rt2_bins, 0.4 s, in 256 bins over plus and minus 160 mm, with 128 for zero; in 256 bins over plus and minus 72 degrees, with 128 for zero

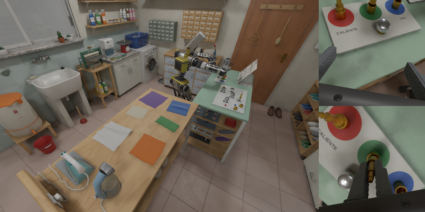R 507 -349 945, 17 -1 -99, -5 -100 0, 11. L 519 -142 952, -11 -77 -63, -99 14 0, 110. Base. Camera -1332 -1322 1797, 44 64 -63, 83 -56 1

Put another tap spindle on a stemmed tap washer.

0 128 128 124 128 128 128 235 128 128 128 128 128 128 0 128 128 128
